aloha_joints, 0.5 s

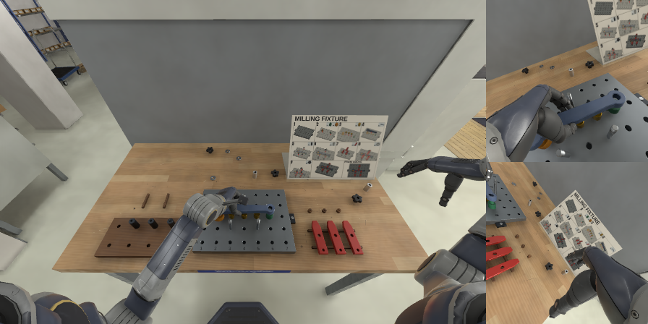R joints 63 57 -10 71 49 -112 -57, 431 -541 1093, 0 0 -100, 90 43 0, 96, tips 15 -12 123, 21 106 124, 4 106 125, -13 107 122, -28 104 102. L joints 39 13 -69 107 8 -70 42, 454 12 938, 0 -38 -93, -100 0 0, 24, tips 15 -25 124, 23 -63 125, 6 -64 125, -10 -43 56, -22 -42 51. Torso joints 669. Base. Head 0 46. Camera 115 -2 1531, 70 0 -72, 0 -100 0
[0.680, 0.234, -1.207, 1.876, 0.132, -1.216, 0.734, 0.25, 0.015, -0.025, 0.124, 0.023, -0.063, 0.125, 0.006, -0.064, 0.125, -0.010, -0.043, 0.056, -0.022, -0.042, 0.051, 1.096, 0.989, -0.167, 1.236, 0.858, -1.948, -0.999, 1.00, 0.015, -0.012, 0.123, 0.021, 0.106, 0.124, 0.004, 0.106, 0.125, -0.013, 0.107, 0.122, -0.028, 0.104, 0.102, 0.669, 0.000, 0.000, 0.000, -0.003, 0.798]

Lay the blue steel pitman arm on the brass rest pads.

[0.686, 0.215, -1.209, 1.880, 0.127, -1.199, 0.727, 0.09, 0.021, -0.060, 0.110, 0.021, -0.046, 0.119, 0.005, -0.047, 0.117, -0.010, -0.043, 0.056, -0.022, -0.042, 0.051, 1.097, 0.987, -0.167, 1.237, 0.858, -1.949, -1.000, 1.00, 0.015, -0.012, 0.123, 0.021, 0.106, 0.124, 0.004, 0.106, 0.125, -0.013, 0.107, 0.122, -0.028, 0.104, 0.102, 0.669, 0.000, 0.000, 0.000, -0.003, 0.798]
